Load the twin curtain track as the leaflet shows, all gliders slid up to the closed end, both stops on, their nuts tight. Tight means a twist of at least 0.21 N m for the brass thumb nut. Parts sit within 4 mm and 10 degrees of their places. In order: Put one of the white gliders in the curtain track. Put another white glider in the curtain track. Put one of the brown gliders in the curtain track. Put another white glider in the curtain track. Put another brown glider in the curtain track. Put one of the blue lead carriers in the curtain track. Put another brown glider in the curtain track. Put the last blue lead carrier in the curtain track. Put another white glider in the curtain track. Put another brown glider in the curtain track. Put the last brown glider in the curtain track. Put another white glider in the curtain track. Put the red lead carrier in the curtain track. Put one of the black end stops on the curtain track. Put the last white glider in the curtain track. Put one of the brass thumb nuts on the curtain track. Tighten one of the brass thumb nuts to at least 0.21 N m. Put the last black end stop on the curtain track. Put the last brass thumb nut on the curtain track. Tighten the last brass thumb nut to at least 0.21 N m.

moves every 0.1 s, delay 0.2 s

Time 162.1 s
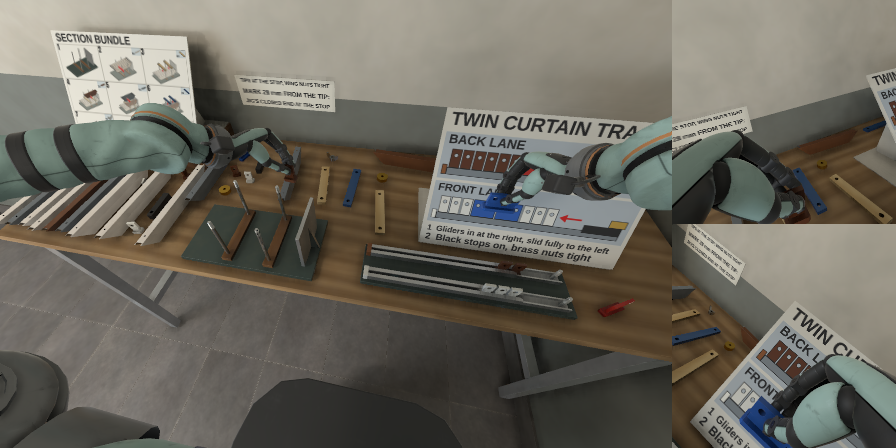C552 R568581326479597509508492599001t513533604i517547605m504546605e629555248 L477582348563578496477513404001t512467605i518454606m503453606e380545288 E512546

B492461500
B494467500
B495473500
B496480500
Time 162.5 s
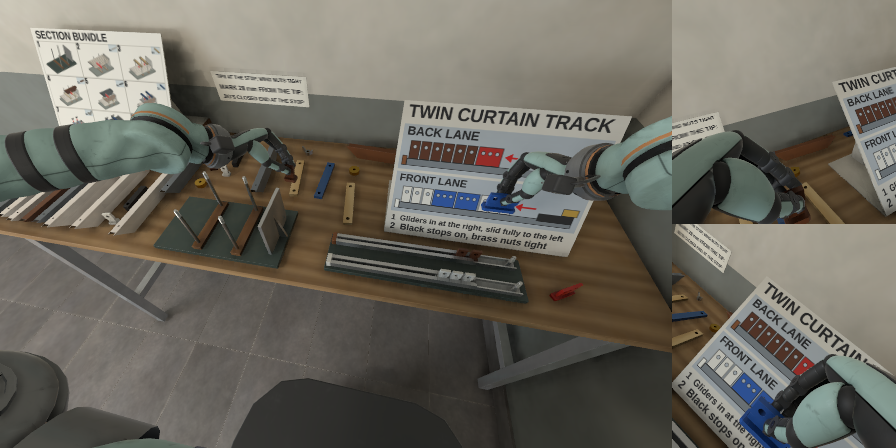C552 R568581326478597509508492599001t513533604i517546605m504546605e630555248 L477582348563578496477513404001t512467605i518454606m503453606e381545288 E512546

B497486500
B499492500
hold
hold
